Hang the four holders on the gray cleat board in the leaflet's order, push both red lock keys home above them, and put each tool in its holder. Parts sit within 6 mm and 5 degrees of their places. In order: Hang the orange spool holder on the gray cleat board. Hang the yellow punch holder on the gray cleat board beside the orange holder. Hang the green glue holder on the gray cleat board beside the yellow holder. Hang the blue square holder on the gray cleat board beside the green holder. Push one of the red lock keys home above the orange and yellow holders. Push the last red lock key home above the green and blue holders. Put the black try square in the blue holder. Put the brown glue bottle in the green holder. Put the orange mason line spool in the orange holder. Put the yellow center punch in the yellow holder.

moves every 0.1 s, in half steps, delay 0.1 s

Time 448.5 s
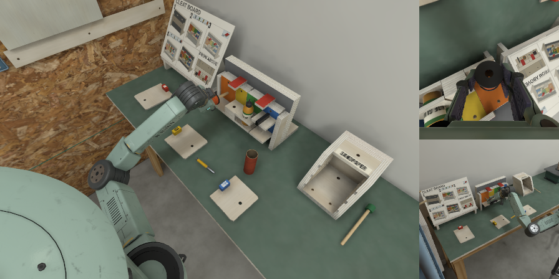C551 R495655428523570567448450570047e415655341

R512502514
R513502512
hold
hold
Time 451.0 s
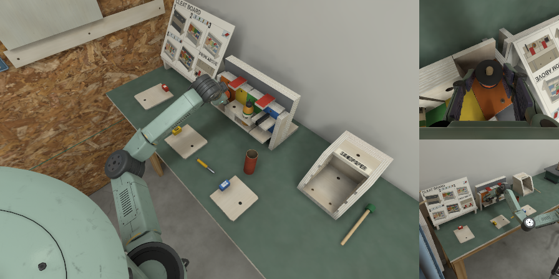C551 R506656437523570567449450570056e426652348

R483452454500502500484e491504495
R482452449498506504500
R484460452493512509500
R482474445488524515500
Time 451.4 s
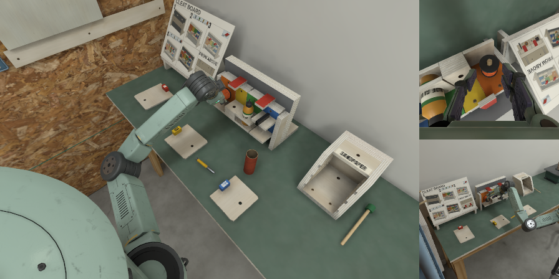C551 R503647428524571566452450572048e424652346

R481488437483536520500
R477504427481542526500
R472516412478548530500
R471528406478550530500
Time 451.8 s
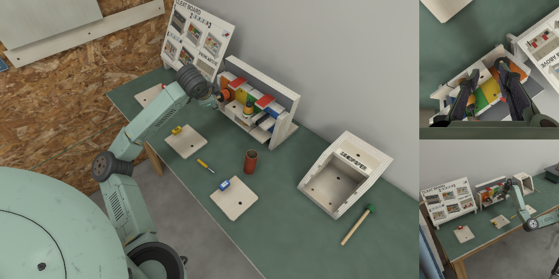C551 R499645414527582551479453586039e419647344

R469534406476550529500
R469542406476550529500e452444462
R471548408476550529500e446416451
R470550414476548529500e457430456
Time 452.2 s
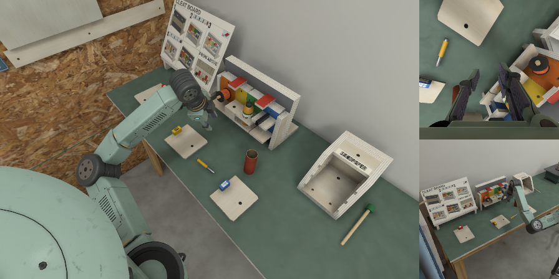C551 R493653394523593529520466592040e412643339

R474556418476548529500e477450471
R478554433479544526500e489452478
R480550447481540522500e497464488
R486542464484532518500e504472497
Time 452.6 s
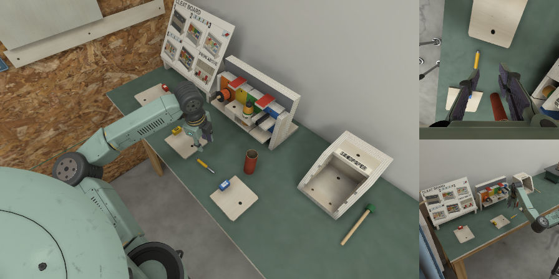C551 R488663379510599510553486584039e405630332

R491538477486526516500e508470499
R495526487491518511500e512476503
R499516494495512507500
R500508498
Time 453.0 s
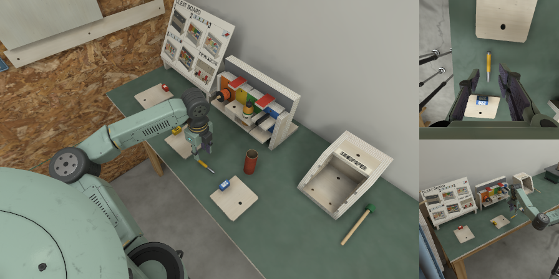C551 R486670374501600501567499574039e407624331

hold
hold
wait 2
R500514500
R500528502
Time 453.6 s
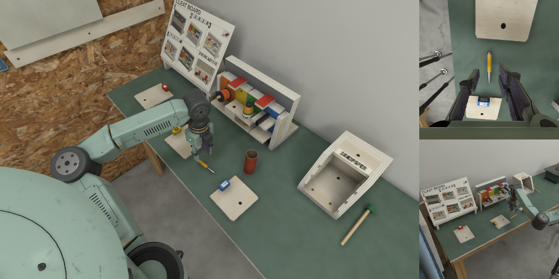C551 R486671374500600500568500573040e407624332

R500544502
R500550502
R500550500
R500542500
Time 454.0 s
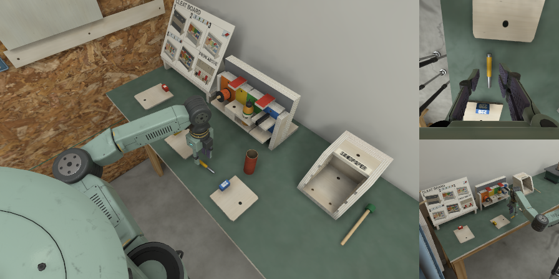C551 R486679375500600500568500573039e407628332

R500534500
R500526500
R500514498
hold
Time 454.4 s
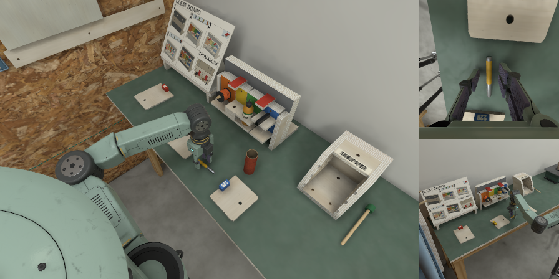C551 R486687375500600500568500573040e406631333

R500500500
R500500500500500500460
hold
hold
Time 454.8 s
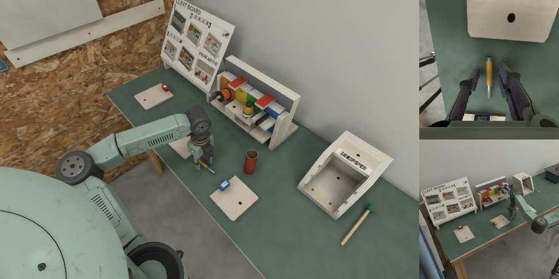C551 R486687374500600500568500573038e406632333

hold
hold
hold
hold
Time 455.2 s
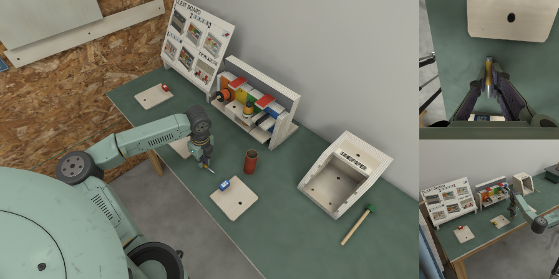C551 R486687374500600500568500573011e406632333

hold
hold
hold
R500498500
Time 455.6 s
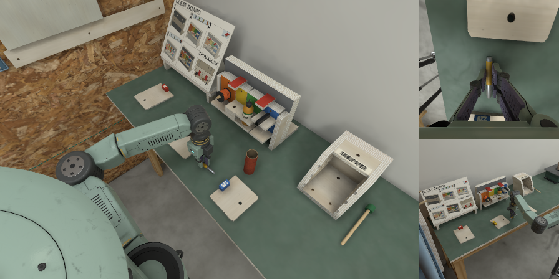C551 R486687374500600500568500573011e406632333

R500490500
R500480502
R500470500
R500464500
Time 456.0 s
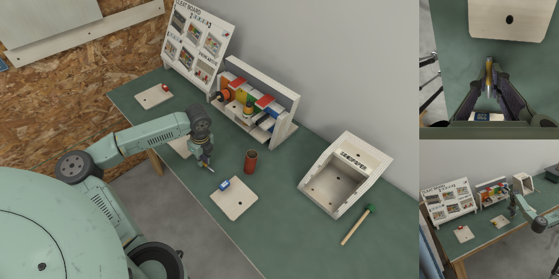C551 R486685375500600500568500573011e406631332

R500468500
R500476500
R500488500
hold
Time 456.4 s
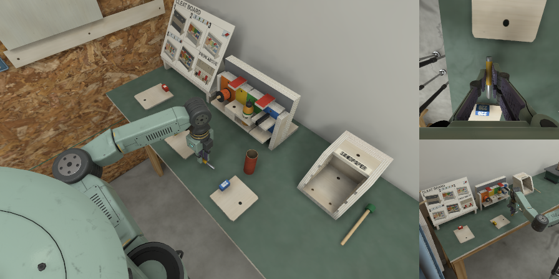C551 R486679374500600500568500573011e407627332

hold
hold
R500498500504504498500
R502498502510508499500
R503494506518512500500
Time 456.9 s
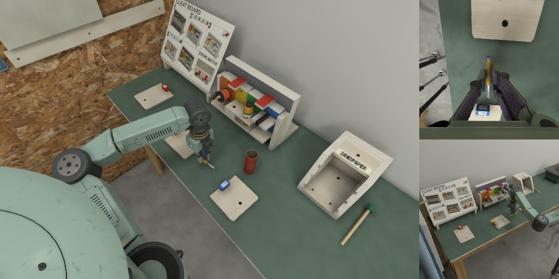C551 R486678375500600502570498572011e406627332

R505490511526518501500
R508480519534524500500
R513472528540530499500
R517464538546534500500e480504481
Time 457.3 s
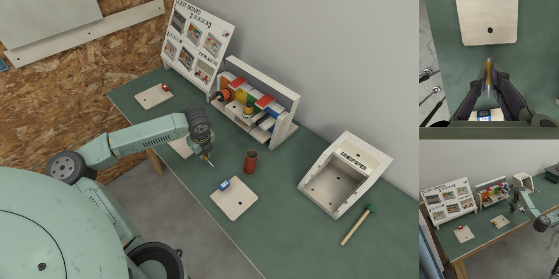C551 R487676378502597522579485559011e404626329

R523456545550536500500
R528450550553538498500
R530448552553538498500
R529448556555538499500
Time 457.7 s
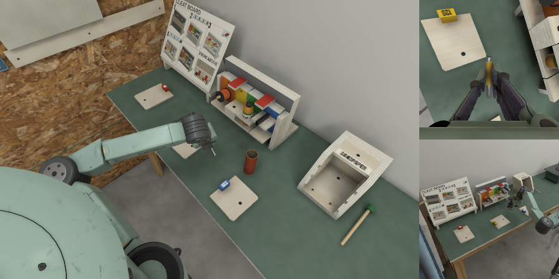C551 R492666387512584553591469528011e401627326

R531446558555538499500
R533446558554538501500
R535446557552538500500
R535448559555538499500
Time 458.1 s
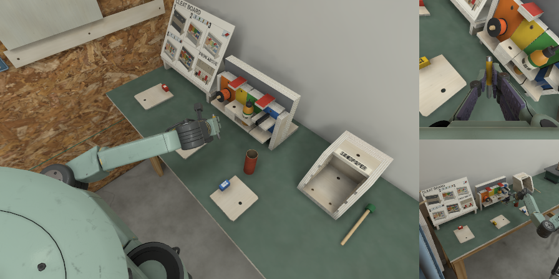C551 R499655399530559575594466490011e397632323

R535452559555538499500e489558495
R537456557555538499500e492556497
R540460555555540499500
R536470549551536498500
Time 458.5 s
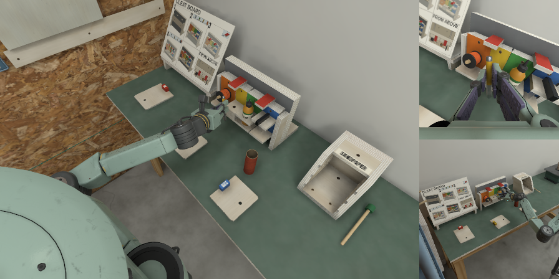C551 R507645411551528581586477454011e395641322

R531478542544532499500
R526490531536526498500
R519498523528522499500e513550510
R514504516520514498500
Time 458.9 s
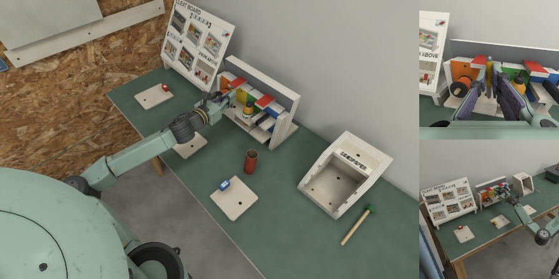C551 R514641419568505573573494432011e397652324

R509504509514508500500
R505502505
R502500502502502500500
R500500500
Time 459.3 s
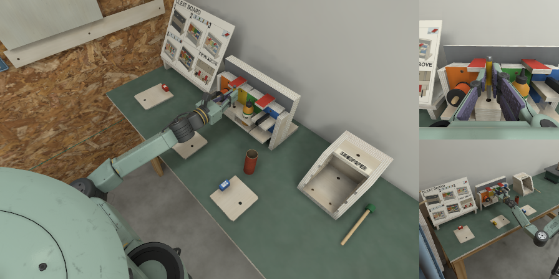C551 R515642421572499569569500428011e399659326

hold
hold
hold
R502506502
R505512507e509522505
